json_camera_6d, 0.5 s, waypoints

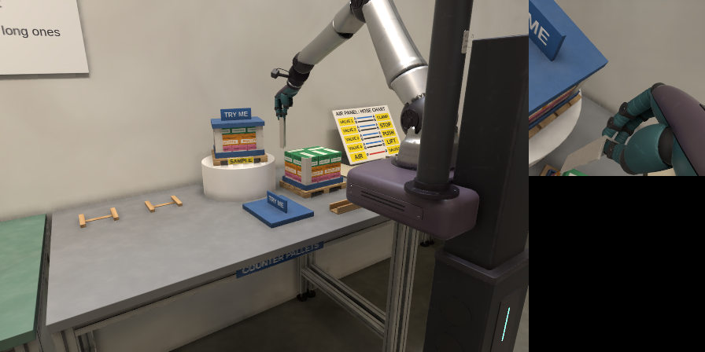R 72 -237 1326, 0 95 32, -47 -28 84, 0, tips 15 40 124, 24 54 125, 6 54 125, -10 43 56, -22 42 50. Base. Camera 1275, -3 -96 -29
{"arm": {"position": [0.072, -0.237, 1.326], "rotation": [-0.883, 0.147, -0.446, -0.469, -0.283, 0.837], "gripper": 0.000, "thumb": [0.015, 0.040, 0.124], "index": [0.024, 0.054, 0.125], "middle": [0.006, 0.054, 0.125], "ring": [-0.010, 0.043, 0.056], "little": [-0.022, 0.042, 0.050]}, "base": [0.000, 0.000, 0.000]}

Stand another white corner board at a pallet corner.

{"arm": {"position": [0.074, -0.173, 1.343], "rotation": [-0.864, 0.185, -0.469, -0.504, -0.272, 0.820], "gripper": 0.000, "thumb": [0.017, 0.049, 0.121], "index": [0.023, 0.049, 0.123], "middle": [0.005, 0.050, 0.122], "ring": [-0.010, 0.042, 0.056], "little": [-0.022, 0.042, 0.050]}, "base": [0.000, 0.000, 0.000]}
